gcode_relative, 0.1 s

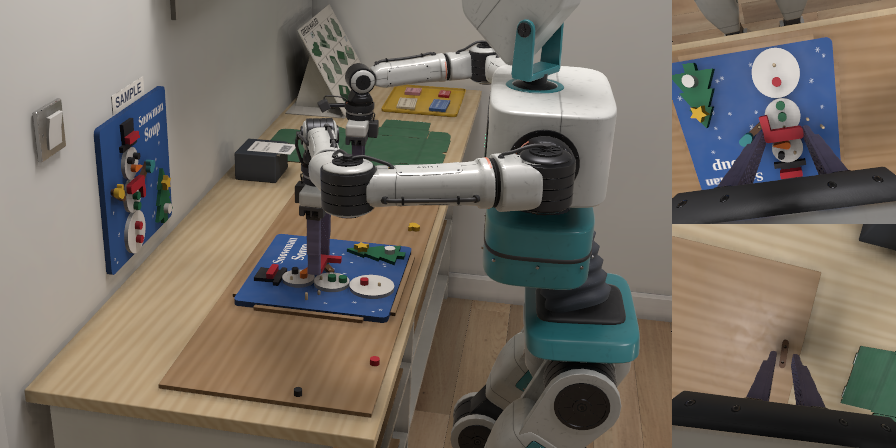R 448 -442 855, 0 0 -100, 3 -100 0, 27. L 454 23 870, 0 0 -100, 5 100 0, 66. Base. Camera 132 1714 1701, 15 -90 -40, -98 -17 1

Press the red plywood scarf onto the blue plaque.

T1 G91 G1 X0.2 Y0.2 Z-7.1
T2 G91 G1 X0.1 Y-0.1 Z-5.1 A0.0 B0.0 C0.0 S55.6
